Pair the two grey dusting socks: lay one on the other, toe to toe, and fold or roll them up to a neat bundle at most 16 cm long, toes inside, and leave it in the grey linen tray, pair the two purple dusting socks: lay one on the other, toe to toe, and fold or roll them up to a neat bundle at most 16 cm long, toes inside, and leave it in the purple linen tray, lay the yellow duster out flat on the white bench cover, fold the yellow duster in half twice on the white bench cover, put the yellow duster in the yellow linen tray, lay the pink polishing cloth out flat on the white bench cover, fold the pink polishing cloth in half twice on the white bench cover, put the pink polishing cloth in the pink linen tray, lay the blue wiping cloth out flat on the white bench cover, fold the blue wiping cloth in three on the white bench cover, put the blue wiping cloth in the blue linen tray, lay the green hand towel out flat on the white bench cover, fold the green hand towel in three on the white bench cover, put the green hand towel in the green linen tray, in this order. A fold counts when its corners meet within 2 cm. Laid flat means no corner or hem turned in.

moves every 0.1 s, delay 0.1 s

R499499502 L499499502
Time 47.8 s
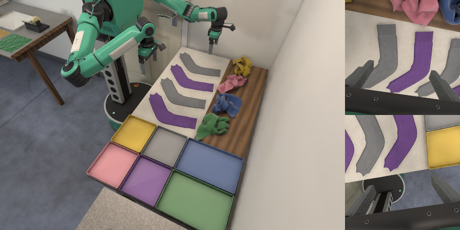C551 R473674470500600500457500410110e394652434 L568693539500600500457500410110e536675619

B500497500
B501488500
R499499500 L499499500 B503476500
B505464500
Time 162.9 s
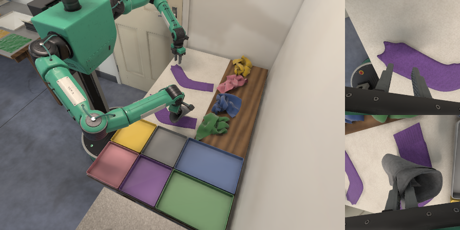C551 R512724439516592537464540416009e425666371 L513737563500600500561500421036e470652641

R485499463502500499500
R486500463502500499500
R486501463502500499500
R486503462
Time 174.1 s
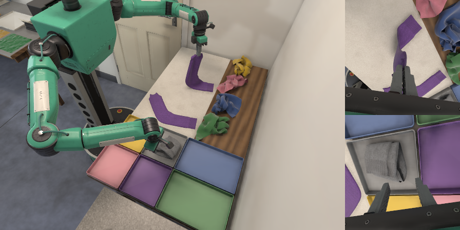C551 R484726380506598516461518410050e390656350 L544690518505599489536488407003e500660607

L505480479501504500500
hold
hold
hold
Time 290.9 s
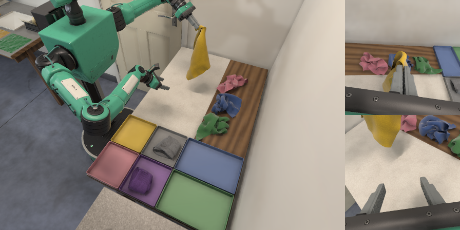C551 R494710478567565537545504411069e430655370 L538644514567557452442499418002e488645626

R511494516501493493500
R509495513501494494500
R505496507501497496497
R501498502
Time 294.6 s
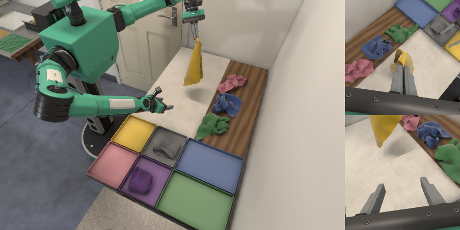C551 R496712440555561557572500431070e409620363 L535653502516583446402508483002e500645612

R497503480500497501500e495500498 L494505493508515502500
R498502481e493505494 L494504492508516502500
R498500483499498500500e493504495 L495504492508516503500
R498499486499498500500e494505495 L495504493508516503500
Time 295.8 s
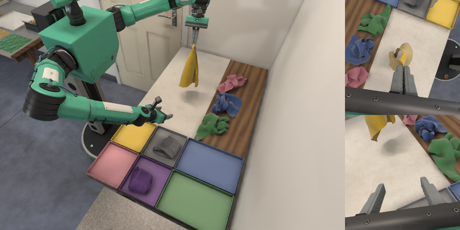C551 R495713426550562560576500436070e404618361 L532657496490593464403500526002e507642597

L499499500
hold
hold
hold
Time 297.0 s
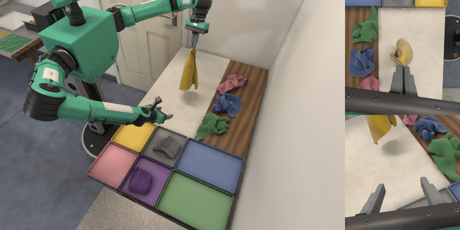C551 R495713426551562560576500436070e404618361 L530659492487596474420505560002e511642588

L497503494503517495500
L497503494503517496500
L496502494503517496500
L496502493503516496500
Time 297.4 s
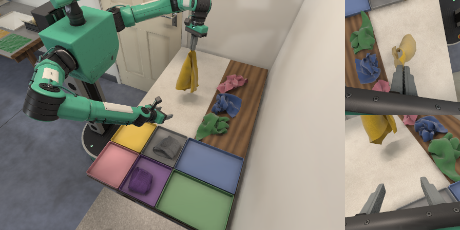C551 R495713426551562560576500436070e404618361 L529661489488598482438507578002e512641582

L496502493503516496500
L497502494502516496500e502496487
L497502494502515496500e500490491
L497501495502514496500e499487492
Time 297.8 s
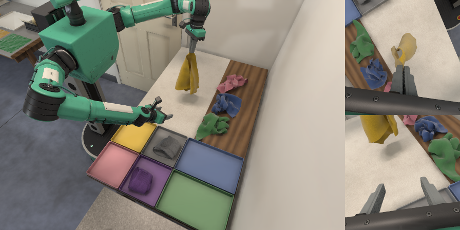C551 R495713426551562560576500436070e404618361 L528662486489599489458506591002e513640577

L496500495502513496500e500490491
L496501496502513497500e501496490
L497501496502513497500e501497490
L498502495502512497500e500493491
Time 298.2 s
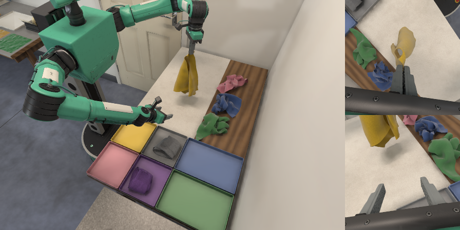C551 R495713426551562560576500436070e404618361 L527663483493600494477505597002e513636574

L498501495502512497500e499488492
L498501496502511497500e499490492
L498500497502510497500
L498500496501509497500
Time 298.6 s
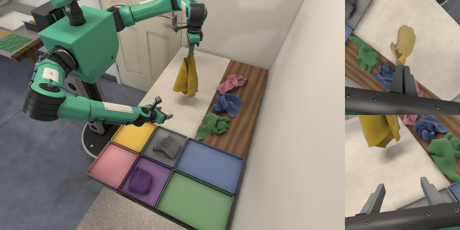C551 R495713426551562560576500436070e404618361 L527664481496600498495502600002e513632571

L498501496501509498500
L498501497501508498500
L499500499501505499500
hold
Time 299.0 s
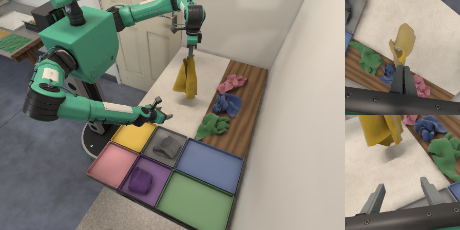C551 R495713426551562560576500436070e404618361 L526665479499600500507500600002e513632569

hold
hold
hold
L498499502
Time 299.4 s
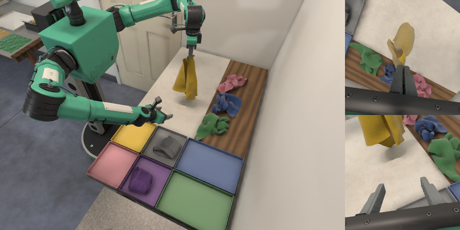C551 R495713426551562560576500436070e404618361 L526665479500600500509500600002e513632569

R499499501
hold
hold
hold
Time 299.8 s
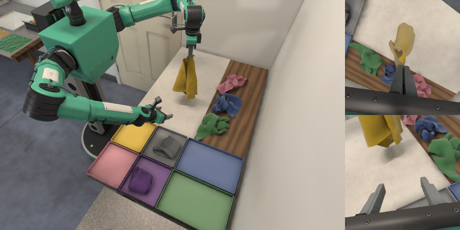C551 R495713426551562560576500436070e404618361 L526665480500600500509500600002e513632569

hold
hold
hold
R500499501
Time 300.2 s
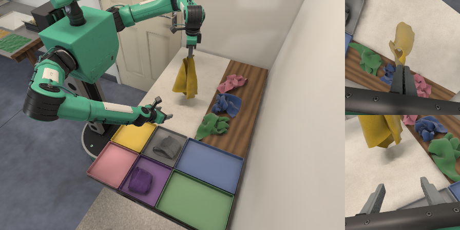C551 R495713426551562560576500436070e404618361 L526665480500600500509500600002e513632569

hold
hold
hold
L499499501
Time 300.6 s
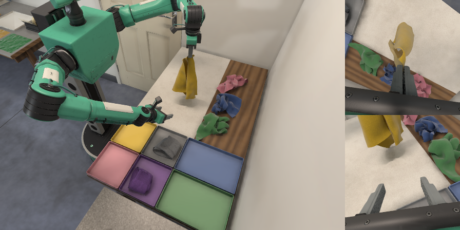C551 R495713426551562560576500436070e404618361 L526665480500600500509500600002e513632569

hold
hold
hold
hold
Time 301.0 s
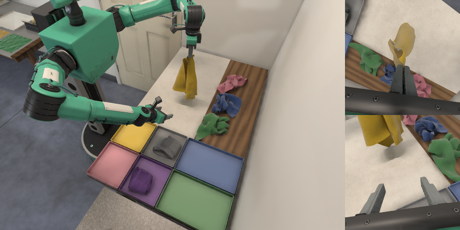C551 R495713426551562560576500436070e404618361 L526664480500600500509500600002e513632569

hold
hold
hold
hold
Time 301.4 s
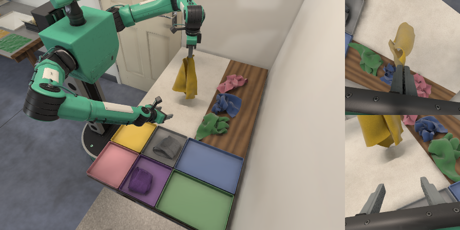C551 R495713426551562560576500436070e404618361 L526665480500600500509500600002e513632569

hold
hold
hold
hold
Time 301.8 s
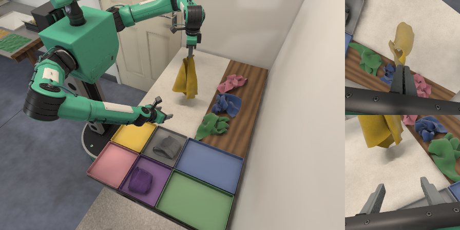C551 R495713426551562560576500436070e404618361 L526665480500600500509500600002e513632569

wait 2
L500498496
L500497491
L500497488
L500497486
L501497486
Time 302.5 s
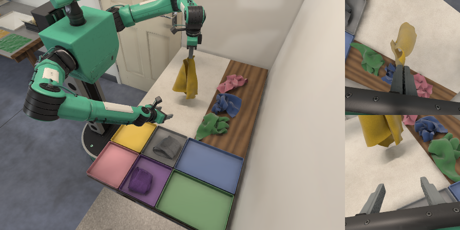C551 R495713426551562560576500436070e404618361 L527664476499600500509500600002e513631564

L501497485
L500497484
L500498483
L500498482e499496480
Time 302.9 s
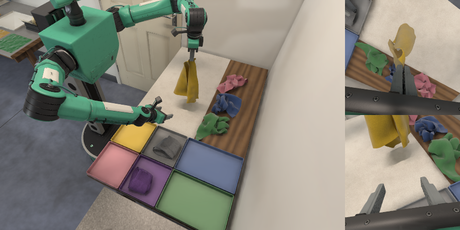C551 R495713426551562560576500436070e404618361 L527663470499600500509500600002e513631559

L501498480
L501499478
L501501477500500499500
L501502476
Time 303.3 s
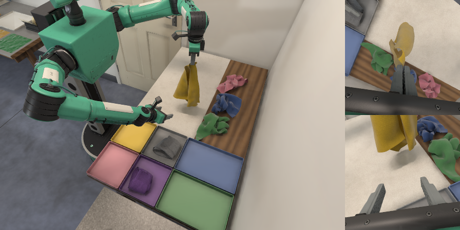C551 R495713426551562560576500436070e404618361 L528663461499600500509500600002e513629550

L500503476
L500506474
L499508472499499500500
L498510474499498500500e494503472
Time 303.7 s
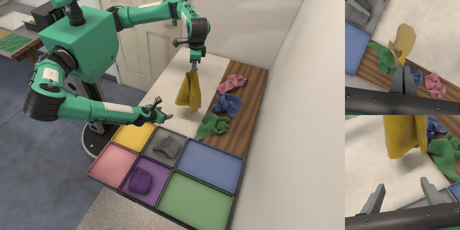C551 R495713426551562560576500436070e404618361 L529664450500600501509499600002e511630539

L496510479500497499500e494502477
L493511488e497505487
L490513497499498500500e502508497
R499499502 L489514510499498500500e505509510
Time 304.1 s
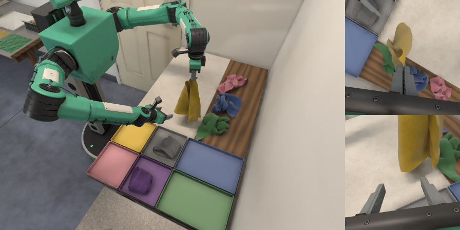C551 R495713426551562560576500436070e404618361 L527670440500600501506499600002e510632531

L487514520e507509519
L484516527500499500500e508510527
L482516531500498501500e508509531
L481518533
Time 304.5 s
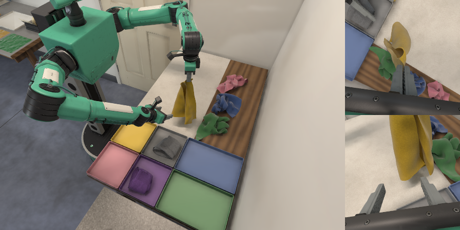C551 R495713426551562560576500436070e404618361 L521677448501600500503500600002e513635543

L482517532
L483517529500499500500
L484516525
L489510515
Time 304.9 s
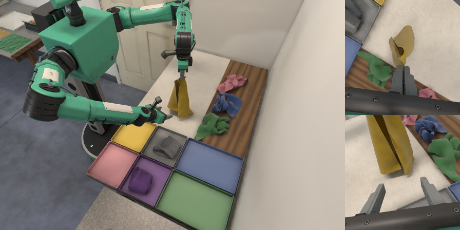C551 R495713426551562560576500436070e404618361 L514684461501600500501500600002e515639555

hold
hold
hold
hold
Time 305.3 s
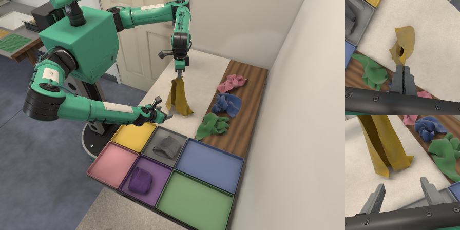C551 R495713426551562560576500436070e404618361 L512686463500600500501500600002e515640556

hold
L494507509
L489514516500499500500
L486519520
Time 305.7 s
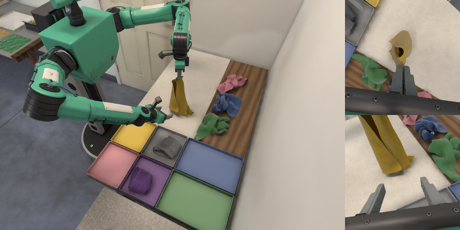C551 R495713426551562560576500436070e404618361 L511688465500600500501500600002e515642559

L487518519e501508515
L487519517501499501500e500506513
L488518516e500508512
L488519516500499500500
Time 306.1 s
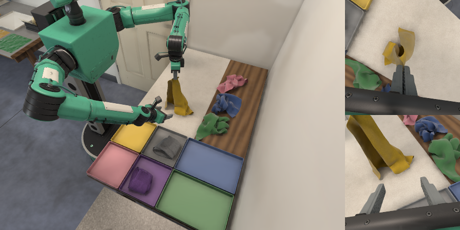C551 R495713426551562560576500436070e404618361 L506695472500600500500500600002e515644564

L487518516
R499500501 L487520517
L488519517500499500500
L489518516
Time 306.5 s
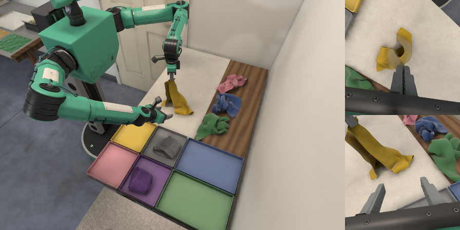C551 R495713426551562560576500436070e404618361 L501704478500600500499500600002e515648570

L489518516
L489518516500499500500
L490518517
L490518516500499501500
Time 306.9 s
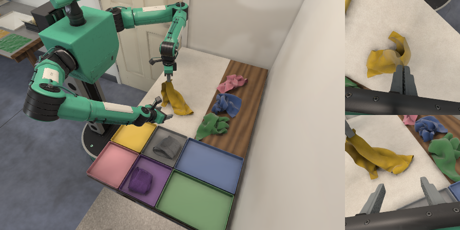C551 R495714426551562560576500436070e404618361 L497713485500600500497500600002e514654577

L490517515e498506511
L489517514501499500500
L490516513
L491516513500499500500
